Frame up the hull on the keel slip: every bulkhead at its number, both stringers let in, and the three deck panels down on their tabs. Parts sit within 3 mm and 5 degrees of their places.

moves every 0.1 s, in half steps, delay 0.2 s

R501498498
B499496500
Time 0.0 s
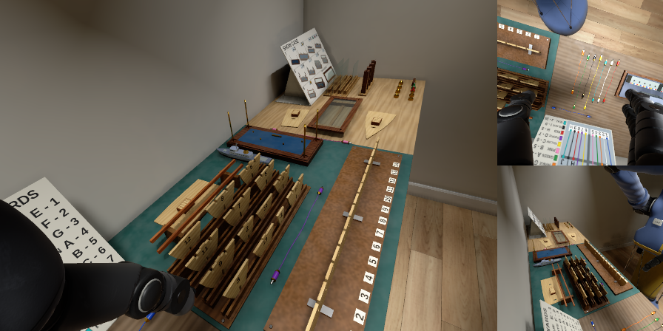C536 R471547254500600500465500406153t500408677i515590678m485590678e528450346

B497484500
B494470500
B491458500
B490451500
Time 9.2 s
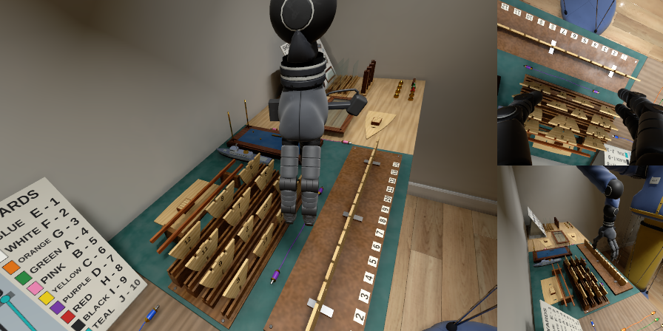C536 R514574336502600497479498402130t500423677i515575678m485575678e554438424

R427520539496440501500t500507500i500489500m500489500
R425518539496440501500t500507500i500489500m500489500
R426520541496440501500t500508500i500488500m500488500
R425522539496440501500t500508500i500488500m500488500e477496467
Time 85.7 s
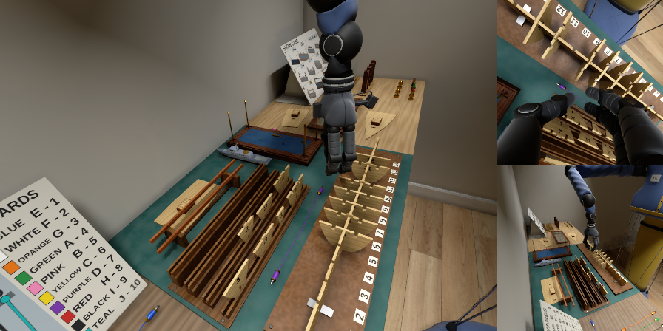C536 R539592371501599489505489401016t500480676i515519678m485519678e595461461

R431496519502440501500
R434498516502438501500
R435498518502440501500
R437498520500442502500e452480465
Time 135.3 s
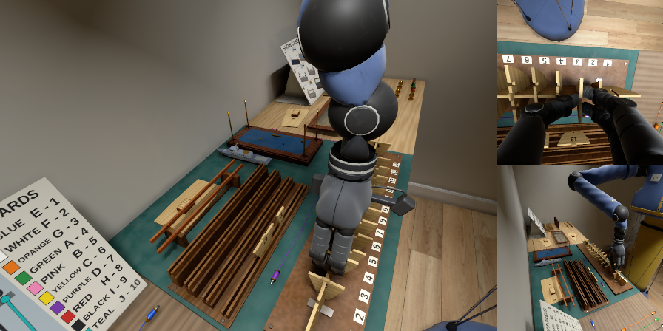C536 R526599314493599491445489417000t500489676i515510678m485511678e555478421

Rt500497500i500503500m500503500
Rt500496500i500503499m500503499
Rt500492501i500507499m500506500
Rt500491501m500504500
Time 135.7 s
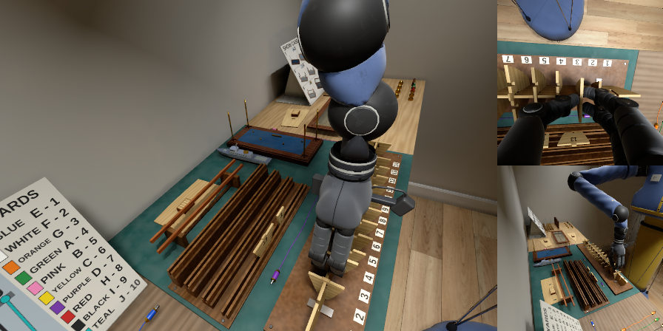C536 R526599314493599491445489417004t500487675i515513679m485514678e555478421

Rt500490502i500504500
Rt500491502
R501496498t500492502
R502482500500498500500t500493502
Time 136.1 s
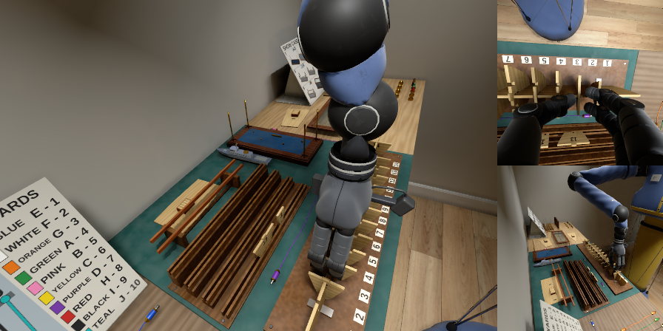C536 R526599314493599491445489417015t500481675i515518678m485518678e555478421

R499468504500492500500t500495502
R490462517500474500500t500502500
R482470533502456500500t500505499
R474482546502446500500t500506499e514462530
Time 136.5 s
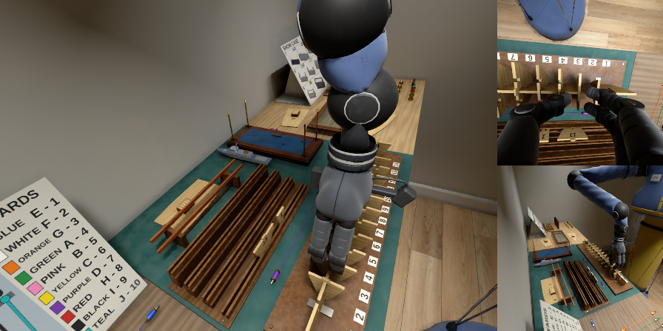C536 R525595315494599490449488415022t500474677i515519678m485518678e555476422

R471492550500444498500e513462526
R470496553500446498500
R472496552500446500500
R473496550500444500500
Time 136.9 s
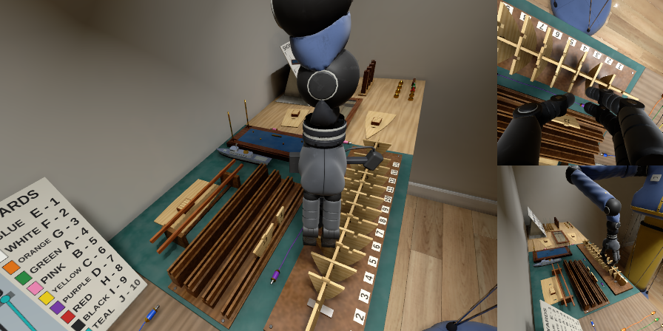C536 R520592325498599489485489402016t500480676i515519678m485518678e558468427

R474498552500444500500
R472498552502446501500
R472498552502446501500e499466504
R473498550500444500500
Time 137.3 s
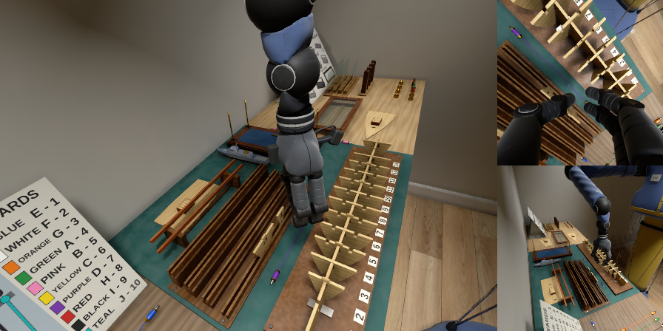C536 R514592337503599489526489404016t500480676i515519678m485518678e560462431

R473502548500444500500
R478516543502446500500
R482528535502448500500
R489536521500454502500
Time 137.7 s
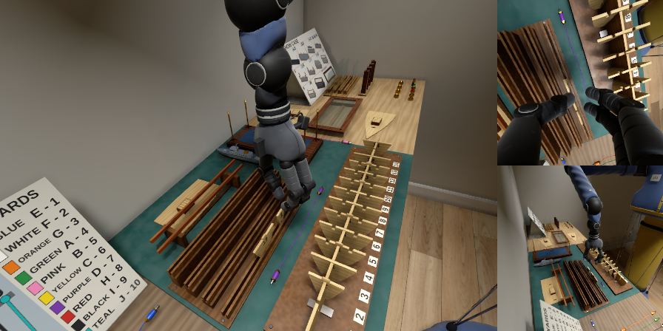C536 R507594349507599492565489425016t500480676i515519678m485518678e559456431

R496536507500462502500e482506478
R500530500502476501500
R500520498502490501500
R501512498
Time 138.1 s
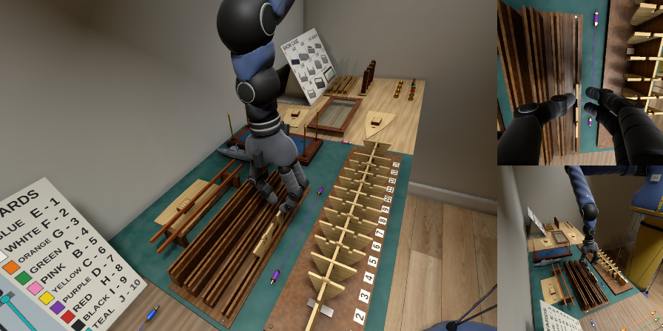C536 R506601352509599494583489445016t500480676i515519678m485518678e557456428

R501502498500500500500
hold
hold
R504512499
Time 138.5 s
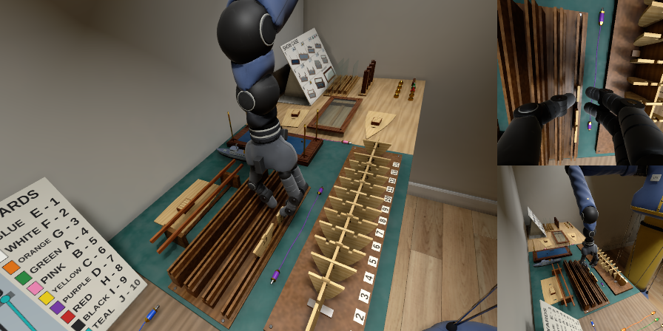C536 R506603352509599494584489447016t500480676i515519678m485518678e555457426

R504526499
R504530499
R502524500
R502512500
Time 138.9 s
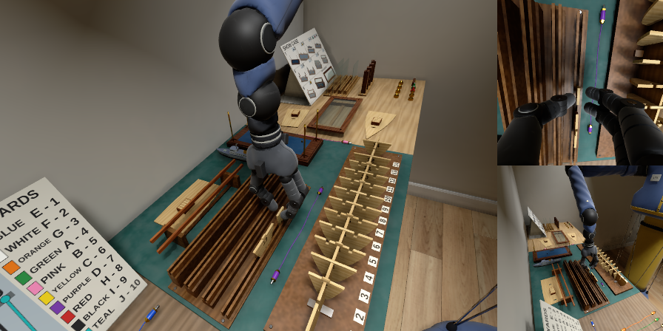C536 R506607352509599494584489447016t500480676i515519678m485518678e555459426

R501502498
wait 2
Rt500504500i500496500m500496500
hold
Rt500505500i500496500m500496500
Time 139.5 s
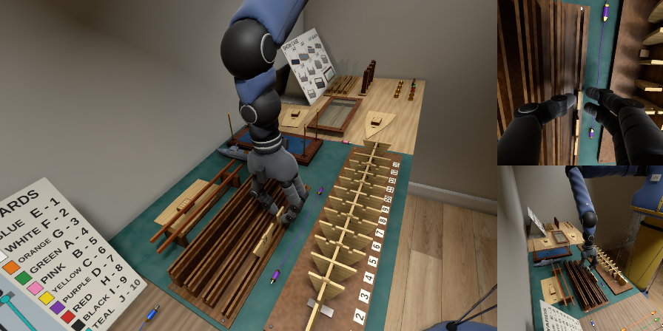C536 R506610352509599495584489447016t500480676i515519678m485518678e555462425

Rt500505500i500496500m500496500
Rt500504500i500496500m500496500
Rt500504500i500496500m500496500
Rt500499500i500495500m500495500
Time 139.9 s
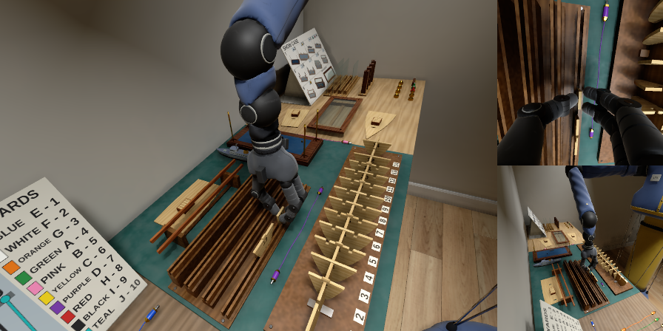C536 R506610352509599495584489447005t500486676i515514678m485513678e555462425

Rt500505498i500497499m500497499
Rt500515493i500490495m500490495
Rt500525487i500484492m500484492
R501486498t500526486i500482491m500482491
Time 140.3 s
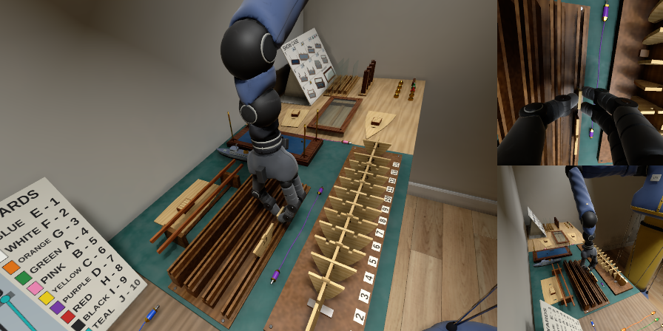C536 R506610352509599495584489447003t500486677i515511678m485510678e555462425

R501466498i500482491m500481491
R501444498500510500500i500481491
R500426498500526500500
R502416491500542500500
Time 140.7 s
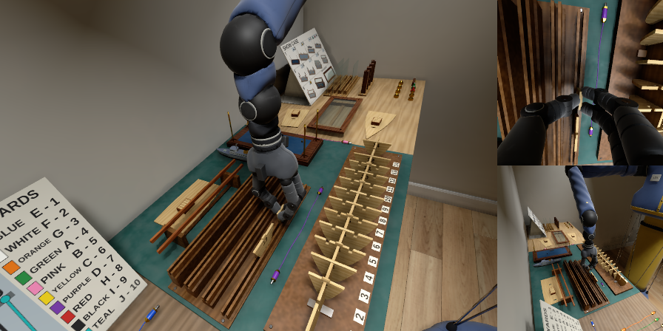C536 R506607352509599494584489447000t500489676i515511677m485510678e556460426

R503414481500554500500e516470523
R506432459500560500500
R512462431500560498500
R517488411500560498500
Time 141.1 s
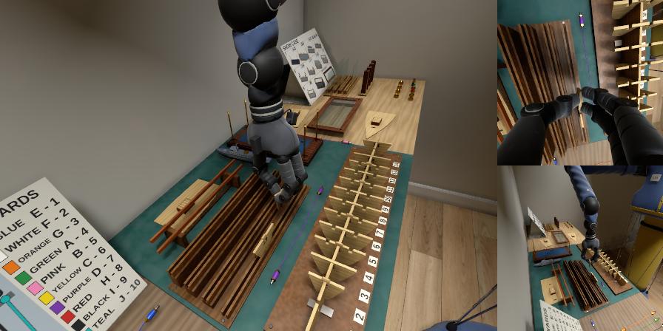C536 R506591351506600492566490426000t500489676i515510677m485510678e560453432

R517498405500560498500
R517498405500560500500e474532463
R518498407500560500500
R518496407500560500500
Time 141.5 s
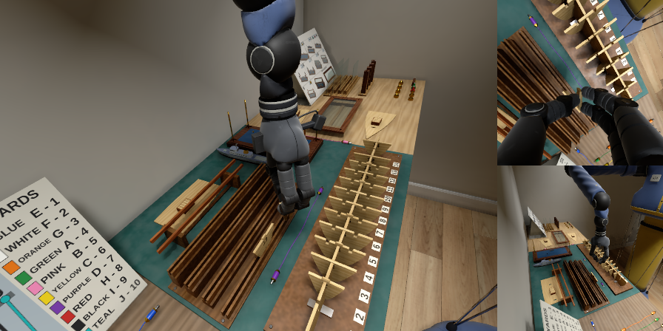C536 R509586335503599490528490404000t500489676i515510677m485510678e557458428

R518498409500560500500
R517498411500556500500
R515500418500552500500e473530451
R511502429498546500500e476522452
